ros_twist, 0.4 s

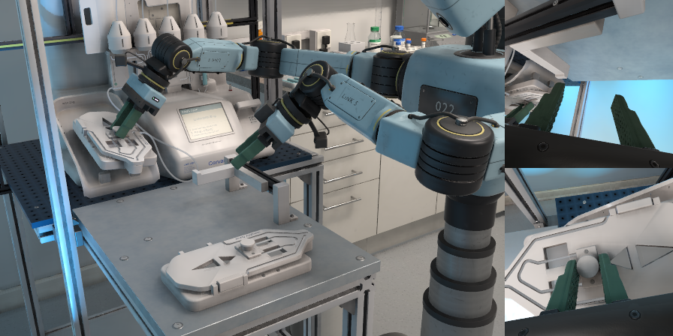R 613 -476 143, 62 -13 -77, 0 -99 17, 26. L 474 -171 139, 59 -46 -66, 61 79 -1, 58. Camera 980 737 511, -47 -81 -36, -86 51 -3

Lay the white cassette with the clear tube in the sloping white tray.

right_twist: {linear: {x: 0.025, y: -0.110, z: 0.013}, angular: {x: -0.31, y: -0.15, z: -0.07}}
right_gripper: {position: 0.000}
left_twist: {linear: {x: -0.040, y: 0.102, z: -0.027}, angular: {x: 0.06, y: 0.21, z: 0.39}}
left_gripper: {position: 0.061}
